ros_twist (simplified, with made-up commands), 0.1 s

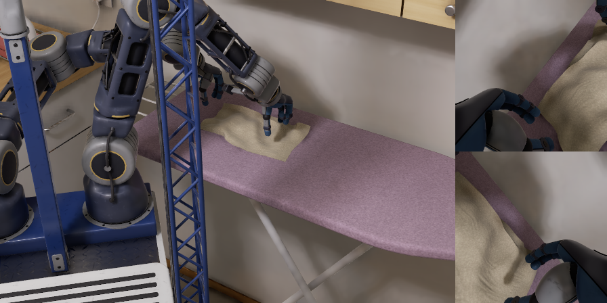R 334 -535 934, 0 0 -100, 69 -73 0, 53, tips 12 7 105, 20 72 105, 5 73 106, -8 34 55. L 475 -399 951, 0 0 -100, -69 72 0, 31, tips 13 -17 105, 20 -61 106, 5 -61 106, -8 -33 56. Camera -1206 -165 1906, 82 -13 -55, -18 -98 -3

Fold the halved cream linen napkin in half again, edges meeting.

right_twist: {linear: {x: 0.081, y: -0.130, z: 0.012}, angular: {x: 0.01, y: 0.00, z: 0.08}}
right_gripper: {position: 0.054}
right_thumb: {thumb_x: 0.000, thumb_y: 0.000, thumb_z: 0.000}
right_index: {index_x: 0.000, index_y: 0.000, index_z: 0.000}
right_middle: {middle_x: 0.000, middle_y: 0.000, middle_z: 0.000}
right_ring: {ring_x: 0.000, ring_y: 0.000, ring_z: 0.000}
left_twist: {linear: {x: 0.086, y: -0.098, z: -0.030}, angular: {x: 0.00, y: 0.00, z: 0.00}}
left_gripper: {position: 0.031}
left_thumb: {thumb_x: 0.000, thumb_y: 0.000, thumb_z: 0.000}
left_index: {index_x: 0.000, index_y: 0.000, index_z: 0.000}
left_middle: {middle_x: 0.000, middle_y: 0.000, middle_z: 0.000}
left_ring: {ring_x: 0.000, ring_y: 0.000, ring_z: 0.000}
